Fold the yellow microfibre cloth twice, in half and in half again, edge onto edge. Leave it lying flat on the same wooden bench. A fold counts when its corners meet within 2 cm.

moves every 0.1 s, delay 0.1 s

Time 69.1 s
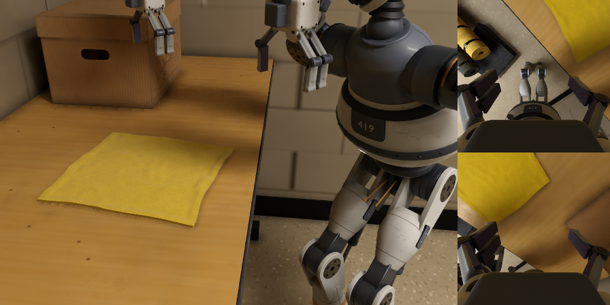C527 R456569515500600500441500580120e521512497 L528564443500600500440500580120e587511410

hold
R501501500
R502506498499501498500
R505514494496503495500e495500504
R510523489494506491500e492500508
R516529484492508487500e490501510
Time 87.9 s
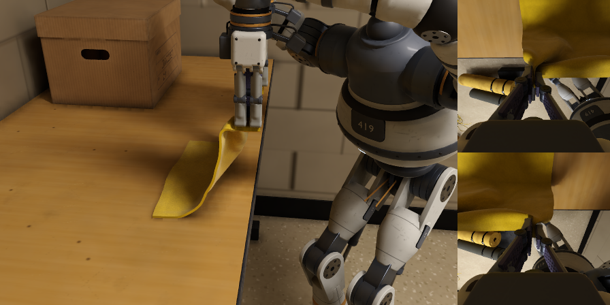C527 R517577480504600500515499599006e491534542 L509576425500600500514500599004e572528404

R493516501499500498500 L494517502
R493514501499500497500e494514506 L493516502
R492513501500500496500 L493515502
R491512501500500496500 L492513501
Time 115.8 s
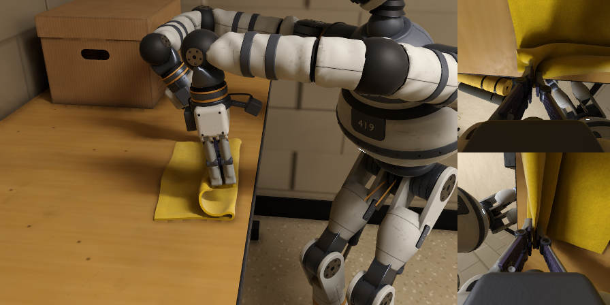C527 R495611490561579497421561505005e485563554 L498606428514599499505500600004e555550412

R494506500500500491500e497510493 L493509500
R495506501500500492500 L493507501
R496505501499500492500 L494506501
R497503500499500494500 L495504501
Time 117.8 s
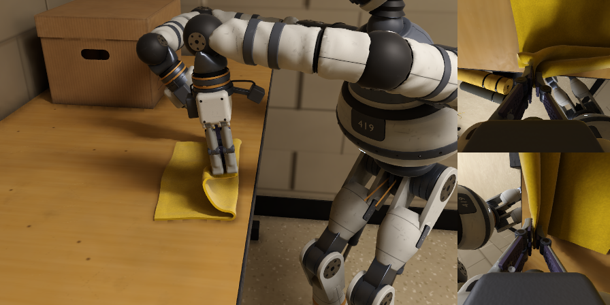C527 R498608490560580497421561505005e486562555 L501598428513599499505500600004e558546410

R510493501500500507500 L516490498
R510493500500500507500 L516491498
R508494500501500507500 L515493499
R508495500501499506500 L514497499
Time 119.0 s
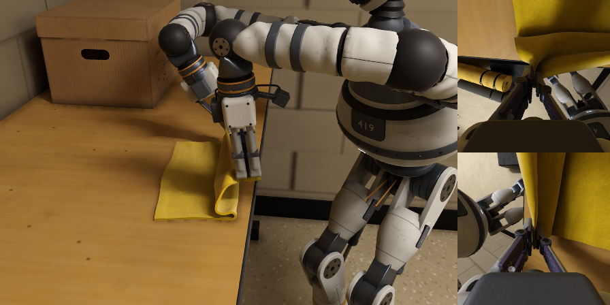C527 R502608490552585497415552505005e487561557 L510601427514599499505500600004e564545401

R495501501 L496503500
hold
L500500500
hold
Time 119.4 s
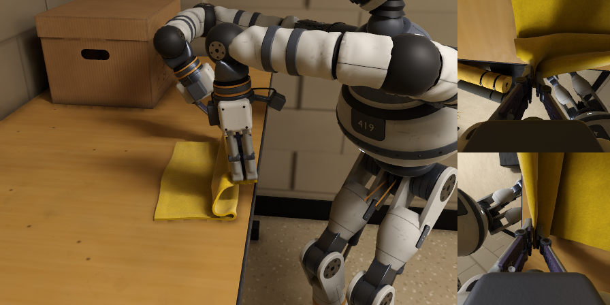C527 R501608490553585497415553505005e487561557 L509602427514599499505500600004e563546401

hold
R499501500500500498500 L498501500
R497502500500500497500 L496503500
R495503501500500495500 L495504500
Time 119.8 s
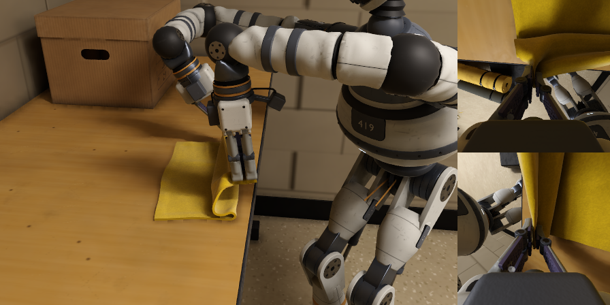C527 R501608490554584497416555505005e487561557 L508602427514599499505500600004e563546402

R495504501500500494500 L494504500
R494504500500500493500 L492505500500500499500
R493504500499500493500 L491506500
R492505500499500491500 L491506500
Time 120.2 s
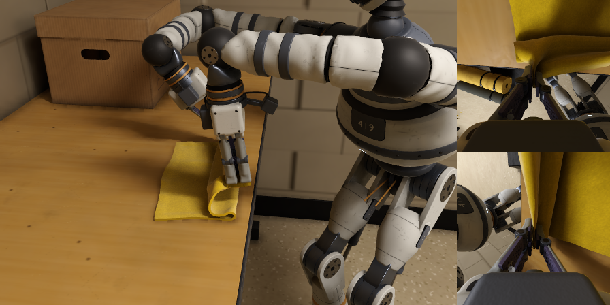C527 R498610490563578497423563504005e486563555 L505604427515599500505499600004e559548405

R491505501500500491500 L490506501499500500500
R491505501500500490500e496510491 L489507500
R490506501500500490500 L488508500
R491506501500500490500 L488508500
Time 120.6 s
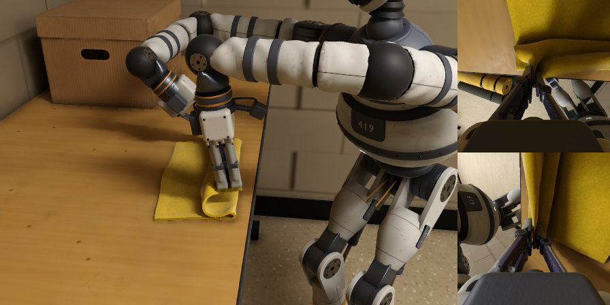C527 R494613491574568496433574504005e484567551 L500608428516599499505500600004e556552410

R491504501500500491500 L488505500
R492505500500500491500 L490507500
R492505500499500492500 L491507500
R493505500500500493500 L491506500
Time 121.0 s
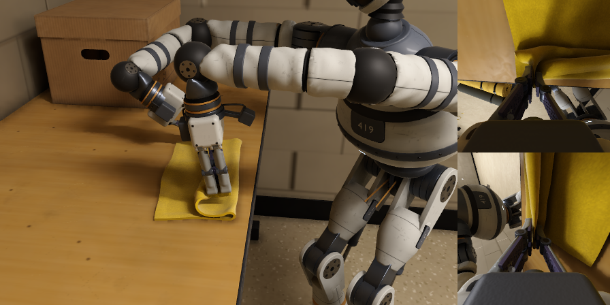C527 R490614491582558496443582503005e483570546 L496610428516599499505500600004e553555415

R495504500500500493500 L491505500
R495504500500500494500 L492504500
R496503500500500496500 L494503500
hold
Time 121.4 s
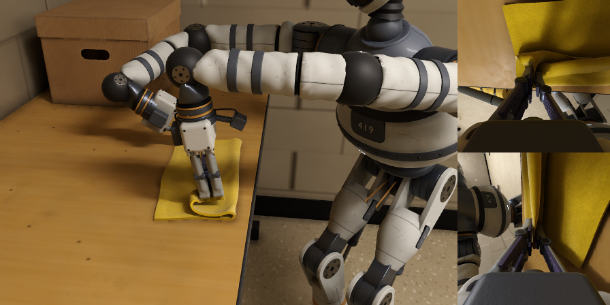C527 R488616491586551495449586503005e482572543 L493612428516599499505500600004e551557420

hold
hold
L500500500
R500500500500500500519
R501498500 L498500500
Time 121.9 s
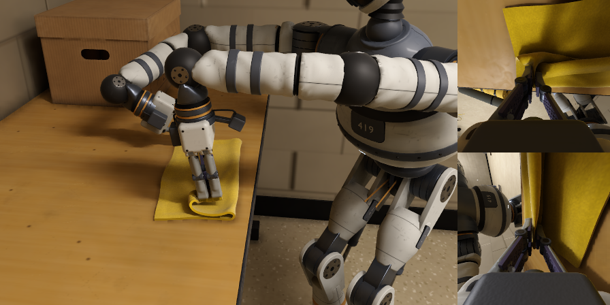C527 R488616491586551496449586503005e482572542 L493612428515599499505500600004e550557421

R502496500 L497500500500499501500
R502495500 L496500500
R501495500 L496500500500500501500
R501496500
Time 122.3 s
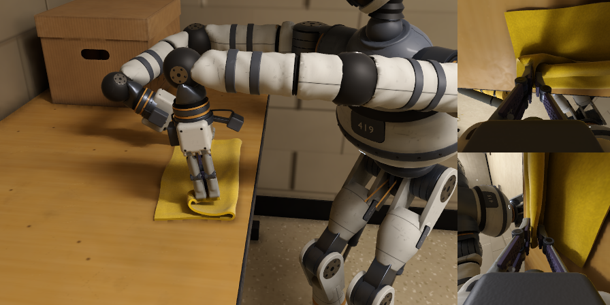C527 R489614491586551496449586503024e482571543 L491612428514599499505500600004e550558423

L499500501499500501500
hold
hold
hold
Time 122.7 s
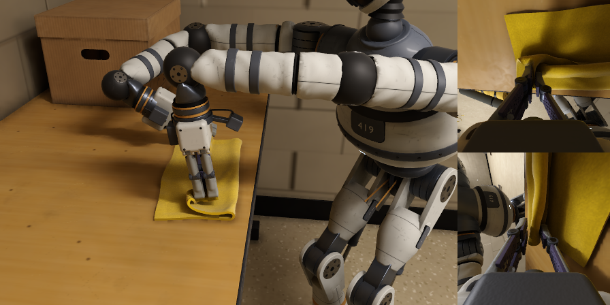C527 R489614491586551496449586503024e482571543 L491612428513599498505501600004e550558423

hold
hold
hold
hold
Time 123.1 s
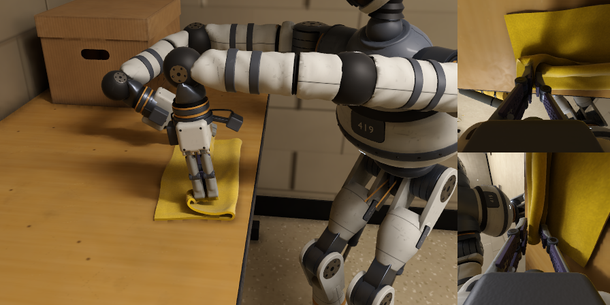C527 R489614491586551496450586503024e482571543 L491612428513599499505501600004e550558423

R501498500500500500540
R502494500500500500540
R505491500500500500540
R508490500500500500540
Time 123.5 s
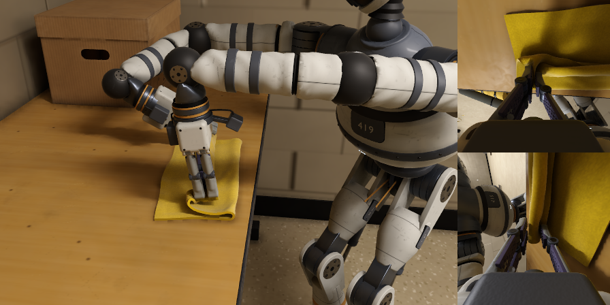C527 R490611491586551495449586503039e482570544 L491612428514599499505501600004e550558423

R509491500500500500540
R508492500500500499527
R507493500
R506495500
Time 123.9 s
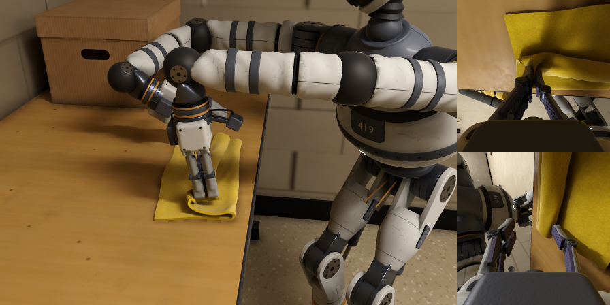C527 R493608491586550496450586503079e483569546 L491612428514599499505501600004e550558423

R503497500
R501499500500500500500
hold
hold
R499500499500500502500 L499501499501500500540
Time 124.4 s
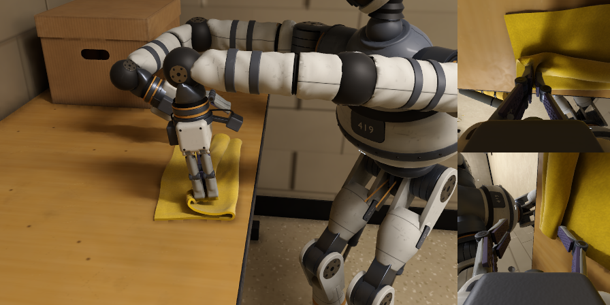C527 R494607491586550496450586503090e483568547 L491612428514599499505501600004e550558423

R498499499500500505500 L499501498500500500540
R497499498500500507500 L499500498500500500540
R497500498500500508500 L499498497500500500540
R496500498500500510500 L499498496500499501540
